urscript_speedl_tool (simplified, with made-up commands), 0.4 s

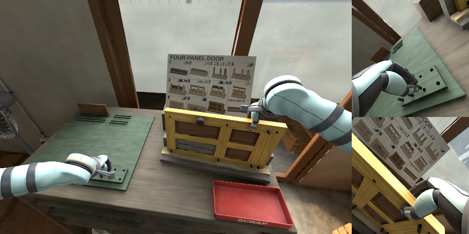R 261 365 408, 0 100 0, 25 0 97, 17, tips 13 22 104, 20 52 106, 5 52 105. L -278 547 338, -1 100 1, 16 1 -99, 1, tips 13 -33 105, 20 -47 105, 6 -46 106. Base. Head 14 36. Camera 1459, -1 63 78, 100 1 0

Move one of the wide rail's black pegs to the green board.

right: speedl(in_tool([0.000, 0.000, 0.000, 0.00, 0.00, 0.00]), a=5)
right: rq_move(249)
right: set_thumb([0.000, 0.000, 0.000])
right: set_index([0.000, 0.000, 0.000])
right: set_middle([0.000, 0.000, 0.000])
left: speedl(in_tool([0.003, 0.002, 0.027, 0.10, -0.04, 0.00]), a=5)
left: rq_move(255)
left: set_thumb([0.000, 0.000, 0.000])
left: set_index([0.000, 0.000, 0.000])
left: set_middle([0.000, 0.000, 0.000])
set_base([0.000, 0.000, 0.000])
set_head([0.00, 0.00])
